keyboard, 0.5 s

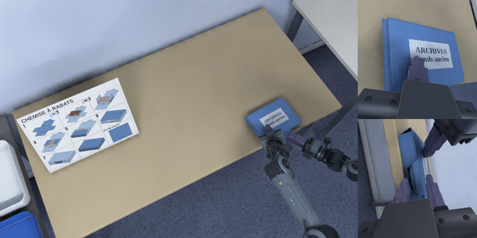R 494 1481 603, -79 19 59, -10 -98 17, 32. L 394 1463 642, 5 61 79, 91 -36 23, 0. Base. Camera 1520, 0 90 43, 100 0 0

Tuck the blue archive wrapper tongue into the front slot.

R> d2 r3 s3 k2 e1 l1
